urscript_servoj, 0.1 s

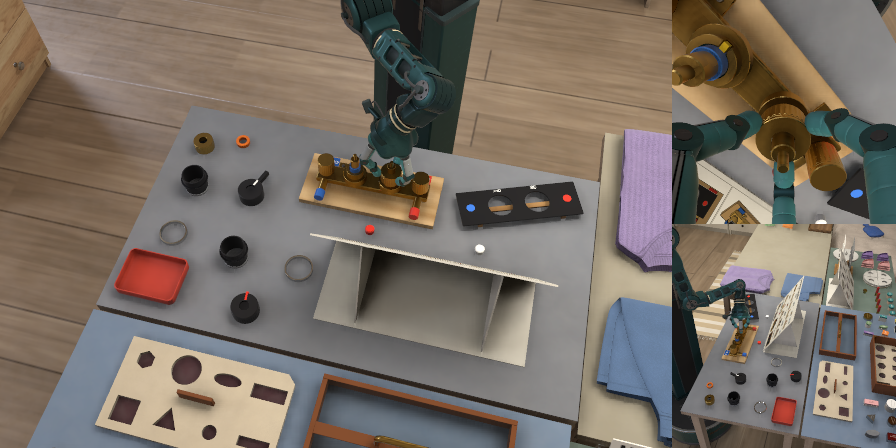R joints -79 2 96 -39 -111 -76, 198 265 82, 0 0 -100, -82 57 0, 41, tips 0 -29 153, 24 14 153, -25 14 152. Torso joints 838. Base. Camera 807 928 1321, -30 -43 -85, -79 61 -3
servoj([-1.3772, 0.0321, 1.6717, -0.6806, -1.9342, -1.3314])
rq_move(185)
set_thumb([0.000, -0.029, 0.153])
set_index([0.024, 0.014, 0.153])
set_middle([-0.025, 0.014, 0.152])
set_torso([0.838])
set_base([0.000, 0.000, 0.0000])

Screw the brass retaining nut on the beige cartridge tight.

servoj([-1.3777, 0.0303, 1.6749, -0.6786, -1.9327, -1.3364])
rq_move(180)
set_thumb([0.000, -0.031, 0.152])
set_index([0.026, 0.015, 0.152])
set_middle([-0.025, 0.015, 0.152])
set_base([0.000, 0.000, -0.0002])
